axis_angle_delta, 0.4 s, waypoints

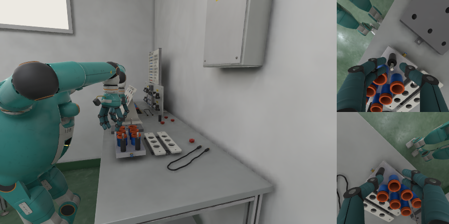R 389 -208 156, -2 1 -100, -81 59 2, 40, tips 0 -29 146, 12 28 147, -12 28 147. L 396 37 122, -2 -1 -100, 75 66 -2, 28, tips 0 23 146, 12 -22 147, -12 -22 146. Base. Camera 506 -965 390, 16 96 -22, 99 -16 2

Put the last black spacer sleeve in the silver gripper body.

right position: 0.0 0.0 0.0; gripper: 4.0; thumb: 0.0 0.0 0.0; index: 0.0 0.0 0.0; middle: 0.0 0.0 0.0
left position: -0.8 5.8 5.1; rotation: -0.03 0.02 1.00 10.5; gripper: 3.2; thumb: 0.0 0.2 0.0; index: 0.0 -0.2 0.0; middle: 0.0 -0.3 0.1
base: 0.0 0.0 0.0
